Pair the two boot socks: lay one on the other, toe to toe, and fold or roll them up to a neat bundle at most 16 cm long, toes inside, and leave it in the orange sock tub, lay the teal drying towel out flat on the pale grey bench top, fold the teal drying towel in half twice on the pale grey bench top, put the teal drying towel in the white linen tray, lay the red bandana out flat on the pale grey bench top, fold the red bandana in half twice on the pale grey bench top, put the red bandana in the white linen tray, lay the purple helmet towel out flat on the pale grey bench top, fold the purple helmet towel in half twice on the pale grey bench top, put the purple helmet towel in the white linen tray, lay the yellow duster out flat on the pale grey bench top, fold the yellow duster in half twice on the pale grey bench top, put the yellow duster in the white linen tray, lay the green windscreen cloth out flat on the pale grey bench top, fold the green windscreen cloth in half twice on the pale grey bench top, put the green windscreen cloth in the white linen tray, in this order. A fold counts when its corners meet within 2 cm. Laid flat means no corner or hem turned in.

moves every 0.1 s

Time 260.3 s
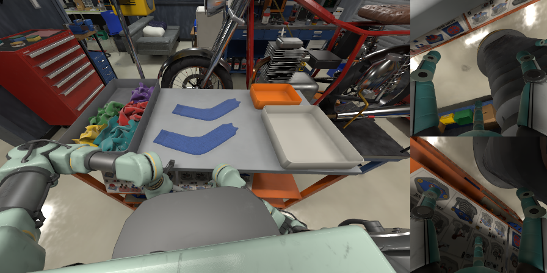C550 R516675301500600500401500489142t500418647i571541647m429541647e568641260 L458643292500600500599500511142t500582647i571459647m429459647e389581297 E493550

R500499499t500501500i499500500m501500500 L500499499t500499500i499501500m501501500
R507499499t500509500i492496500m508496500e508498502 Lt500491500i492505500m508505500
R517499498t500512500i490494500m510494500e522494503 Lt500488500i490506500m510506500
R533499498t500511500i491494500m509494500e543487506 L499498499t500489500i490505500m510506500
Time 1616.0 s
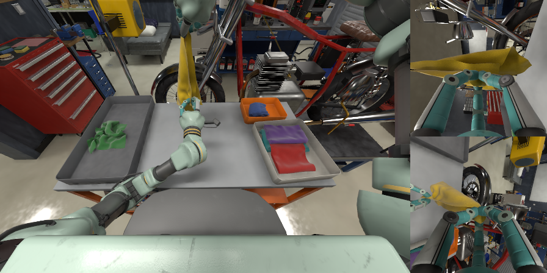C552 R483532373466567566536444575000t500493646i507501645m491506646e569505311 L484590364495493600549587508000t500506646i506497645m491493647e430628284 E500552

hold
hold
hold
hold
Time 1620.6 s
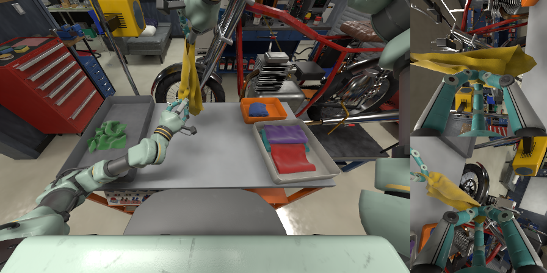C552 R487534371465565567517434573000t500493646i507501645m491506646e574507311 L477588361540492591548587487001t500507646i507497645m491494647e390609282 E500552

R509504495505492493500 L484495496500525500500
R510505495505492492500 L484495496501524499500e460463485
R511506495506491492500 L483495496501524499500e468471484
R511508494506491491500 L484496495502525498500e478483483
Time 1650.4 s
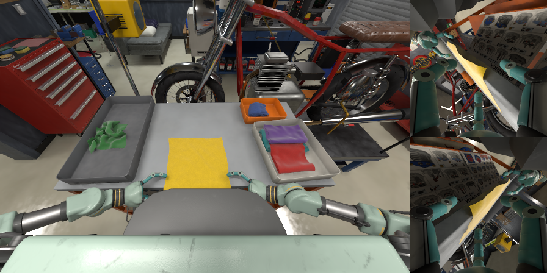C552 R524651297417547529455412515089t500448647i546527647m454526647e630598248 L455651297583547532456588484089t500552647i545474647m455474647e358586243 E500552

R479500506 L520500505
R486500504 L514500503
L508499501
R498499500
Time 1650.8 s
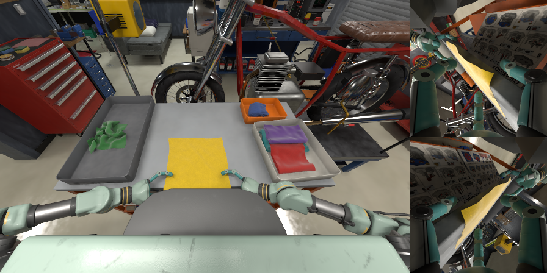C552 R518652298417547529456412515089t500448647i546527647m454526647e626604248 L460652298583547532456588484089t500552647i545474647m455474647e360587249 E500552

hold
hold
hold
R499497498 L501497499
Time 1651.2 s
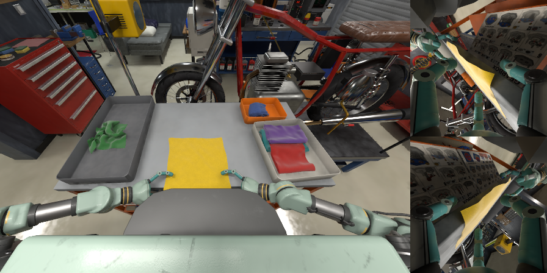C552 R518652299417547529455412515089t500448647i546527647m454526647e625604248 L460652298583547532456588484089t500552647i545474647m455474647e360587250 E500552

R497495498 L502495498
R497491496 L503491496
R497489495 L503489495
R498488495 L503487495
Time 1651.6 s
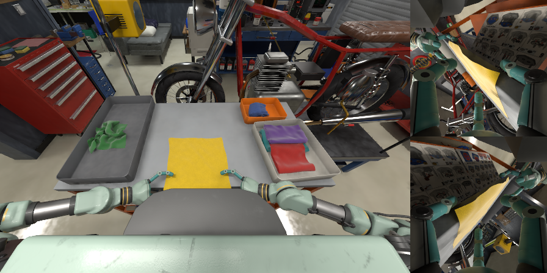C552 R517650298417547529455412515089t500448647i546527647m454526647e625605247 L461650297583547532456588484089t500552647i545474647m455474647e359584252 E500552

R498487495 L503487495
R499489497 L502488496
R499491498 L501490498
hold
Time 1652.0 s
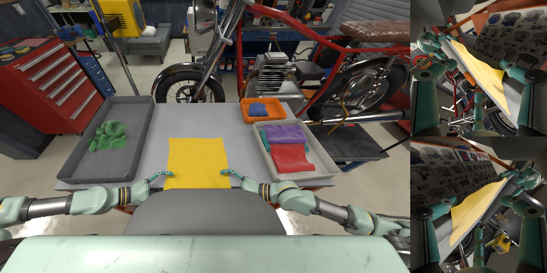C552 R517646297417547529455412515089t500448647i546527647m454526647e625605246 L461646296582547532456588484089t500552647i545474647m455474647e358580256 E500552

L500496499
hold
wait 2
R503501498t500508500i493496500m507496500 L498501499t500492500i493504500m507504500
R505504498t500512500i490494500m510495500 L496504498t500488500i490506500m510506500
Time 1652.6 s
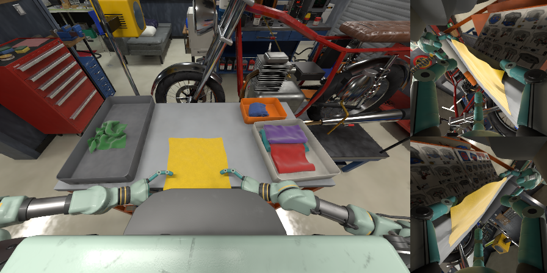C552 R517646297417547529455412515089t500448647i546526647m454526647e626605246 L461646296583547532456588484089t500552647i545474647m455474647e358580256 E500552

R507506497t500512500i490494500m510495500 L494507497t500488500i490506500m510506500
R508507497t500512500i490494500m511494500 L493507496t500488500i489506500m510506500
Rt500511500i489494500m511494500 L494505497t500489500i489506500m510506500
Rt500503499i495497499m504497499 Lt500495499i494504498m506504498
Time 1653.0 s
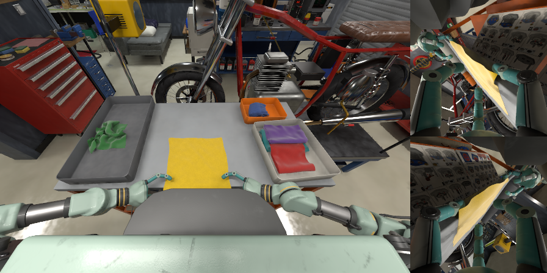C552 R519648296417547529455412515061t500463647i534520647m466520647e627603246 L459648296583547532456588484060t500537647i533481647m466481647e358583249 E500552

Rt500509498i489494497m511494497 Lt500497500i497502500m503502500
Rt500502499i497498499m503498499 Lt500496499i495503499m505503499
Rt500508499i491495498m509495498 Lt500490498i488507497m511506497
Rt500498501i502501501m498501501 Lt500498499i497502499m503501499
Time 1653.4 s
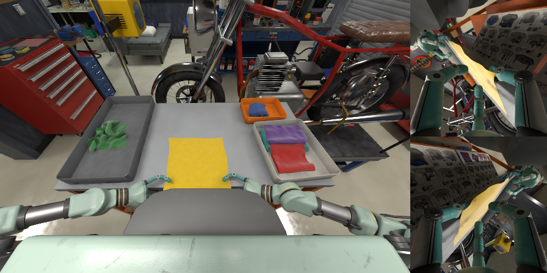C552 R519649296417547529455412515042t500471645i525514645m475514645e627603246 L459648296583547532456588484041t500529646i525486646m475486646e358583248 E500552

R501499498t500503500i496497499m504498499 Lt500494499i493504498m507504498
R503501497t500501501i500500501m500500501 L498501498t500496502i499500502m502501502
R505503497t500510501i492496501m508496501 L496503497t500492502m506504502
R505503497t500503499i496498499m504498499 L496503497t500498501i499501502m501501502
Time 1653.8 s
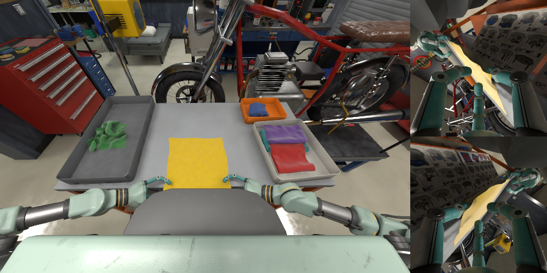C552 R520649296417547529455412515035t500474646i522513646m478513646e627602246 L458649295583547532456588484030t500523647i520488646m480488646e358584247 E500552

Rt500501500i499500501m500500501 Lt500496500i497502501m503502501
Rt500502500i499499500m501499500 Lt500495498i495503498m504502498
Rt500507499i493496498m506496498 Lt500490496i489506494m511506494
Rt500502500i498499500m502499500 Lt500498499i496502498m504502498
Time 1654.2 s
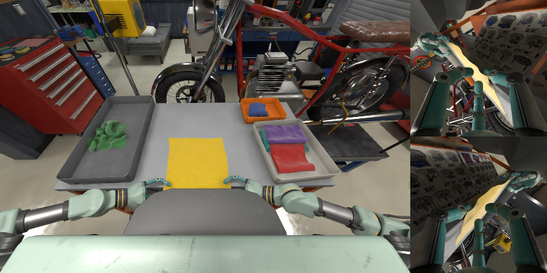C552 R520650296417547529455412515027t500479646i518511646m481511646e628601246 L458649295583547532456588484018t500516645i515491645m485492645e358584245 E500552

Rt500501500i498499500m501499500 Lt500503502i501499502m498499502
Rt500506498i493496497m507496497 Li505497503
R502500499t500503501i499499501m501499501 L499500499t500498501i500500502m500500502
R504502498t500503501i498499501m502499501 L497501498t500495500i497502501m503502501
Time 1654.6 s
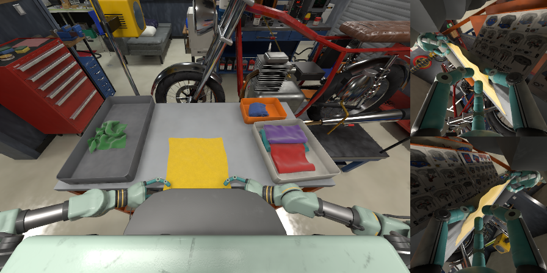C552 R521650296417547529455412515015t500484645i513507644m487508644e628601246 L458649295583547532456588484020t500518647i516491646m484491647e358585245 E500552

R504502498t500501501i500500502 L496501498t500494500m504502500
R503501498t500504500i497499501m502499501 Lt500495500i496503500m504503500
Rt500505500i497498500m503498500 Lt500495500i495503500m505503500
Ri496498500m504498500 Lt500495500i495503500
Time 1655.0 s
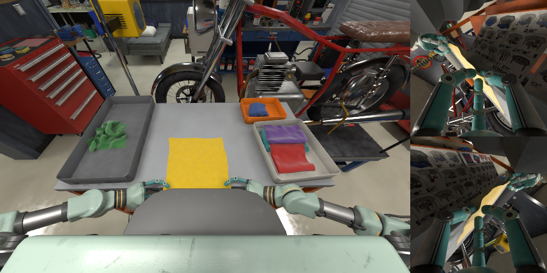C552 R522650295417547529455412515013t500487646i512507647m487508646e629600246 L457650295583547532456588484008t500511647i511494647m489494647e358585243 E500552

Rt500504500i496497500m504498500 Lt500495500i495503500m505503500
Rt500505500i496498500m504498500 L500499499t500494499i495503499m505503499
Ri496497500m504498500 Lt500493499i494504499m506504499
Rt500505500i495497500m504497500 Lt500498499i494504499m507505499
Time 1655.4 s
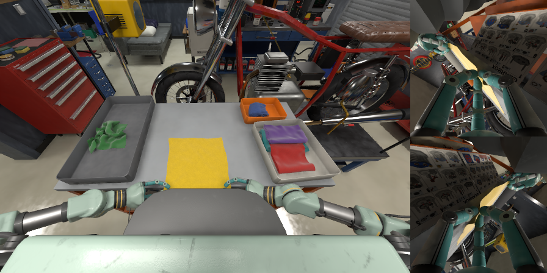C552 R522651295417547529455412515005t500490647i508506647m490507647e629600246 L456650295583547532456588484003t500509648i507495648m491493649e358585243 E500552

Rt500506499m505496499 Li494505499m508506498
Rt500502499i494496499m506495499 Lt500494497i495504497m506505496
Ri493495498 Lt500487495i490507493m511508492
Rt500506497i495496497m505495497 Lt500482491i484511488m517511487
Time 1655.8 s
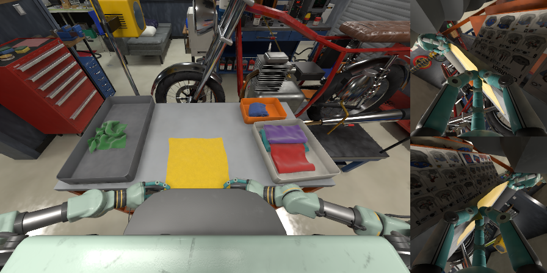C552 R522650295417547529455412515003t500489648i506505648m492506649e629600246 L456650295583547532456588484000t500509648i505495648m495494648e358585243 E500552

Rt500513494i489492492m511492492 Lt500480489i480513485m520514485
Rt500518491i483489487m517488487 Li481513485
Rt500519490i481487486m519487486
hold
